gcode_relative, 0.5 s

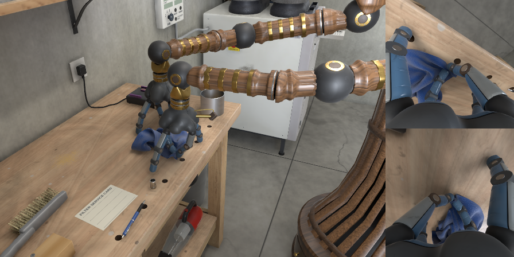R 858 -348 175, 0 0 -100, -29 96 0, 1, tips 0 2 175, 116 0 177, 0 23 173, -115 0 177. L 872 -123 177, 6 -3 -100, -49 87 -6, 1, tips 0 4 178, 117 0 176, 0 -17 177, -116 0 177. Camera 1122 749 820, -28 -81 -52, -94 34 -2

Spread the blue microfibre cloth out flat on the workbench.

T1 G91 G1 X12.8 Y3.9 Z32.6 A1.5 B-1.6 C-2.7 S0.0
T2 G91 G1 X5.1 Y2.9 Z32.6 A-1.2 B-0.4 C3.1 S0.0
